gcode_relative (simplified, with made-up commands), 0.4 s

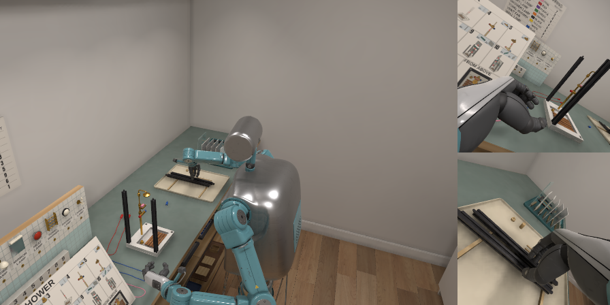R 539 -439 62, 0 0 -100, -1 -100 0, 22, tips 15 28 124, 21 65 126, 4 66 126. L 348 303 111, 36 -89 -26, -93 -38 0, 31, tips 15 -23 125, 21 -70 125, 4 -70 125. Base. Camera -190 1142 1125, 28 -85 -46, -94 -34 6

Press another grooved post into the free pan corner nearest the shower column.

T1 G91 G1 X0.1 Y-0.3 Z-2.2 A0.0 B0.0 C0.0 S22.3
T2 G91 G1 X0.0 Y0.0 Z0.0 A0.0 B0.0 C0.0 S31.1
